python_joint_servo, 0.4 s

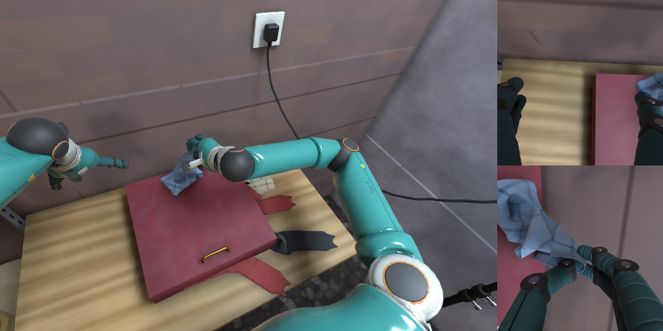R joints 111 54 -59 117 38 -87 75, 634 -48 938, 84 13 -53, 52 8 85, 0, tips 0 -2 145, 12 5 148, -12 4 147. L joints -26 147 71 85 -78 67 -46, 642 215 954, 47 -3 -88, -5 -100 0, 126, tips 0 76 146, 12 -74 147, -12 -74 147. Torso joints 303. Base. Camera 148 86 1447, 55 -37 -75, -47 -88 8
right.servo_j([1.944, 0.950, -1.036, 2.044, 0.659, -1.514, 1.309])
right.gripper.move(0.000)
right.move_thumb(0.000, -0.002, 0.145)
right.move_index(0.012, 0.005, 0.148)
right.move_middle(-0.012, 0.004, 0.147)
left.servo_j([-0.458, 2.560, 1.238, 1.489, -1.368, 1.174, -0.808])
left.gripper.move(0.126)
left.move_thumb(0.000, 0.076, 0.146)
left.move_index(0.012, -0.074, 0.147)
left.move_middle(-0.012, -0.074, 0.147)
torso.move(0.303)
base.move(0.000, 0.000, 0.000)

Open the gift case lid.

right.servo_j([1.920, 0.960, -1.059, 2.041, 0.635, -1.482, 1.319])
right.move_thumb(0.000, 0.030, 0.121)
right.move_index(0.012, -0.026, 0.130)
right.move_middle(-0.012, -0.022, 0.131)
left.servo_j([-0.465, 2.562, 1.236, 1.491, -1.371, 1.167, -0.805])
left.move_thumb(0.000, 0.075, 0.146)
torso.move(0.307)
